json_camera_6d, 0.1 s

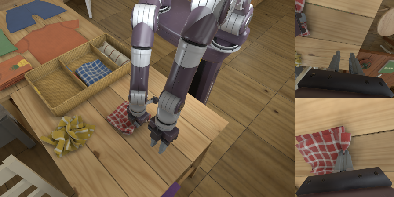R -48 118 938, -5 56 83, 69 62 -37, 3. L 38 174 730, -14 75 65, 69 55 -48, 30. Base. Camera 831, -1 -61 -79
{"right": {"position": [-0.048, 0.118, 0.938], "rotation": [0.720, -0.552, 0.420, 0.692, 0.618, -0.375], "gripper": 0.003}, "left": {"position": [0.038, 0.174, 0.730], "rotation": [0.710, -0.380, 0.592, 0.689, 0.545, -0.477], "gripper": 0.030}, "base": [0.000, 0.000, 0.000]}

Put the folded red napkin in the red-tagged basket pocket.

{"right": {"position": [-0.048, 0.109, 0.929], "rotation": [0.721, -0.551, 0.419, 0.691, 0.619, -0.374], "gripper": 0.005}, "left": {"position": [0.038, 0.174, 0.730], "rotation": [0.710, -0.380, 0.593, 0.689, 0.546, -0.477], "gripper": 0.030}, "base": [0.000, 0.000, 0.000]}
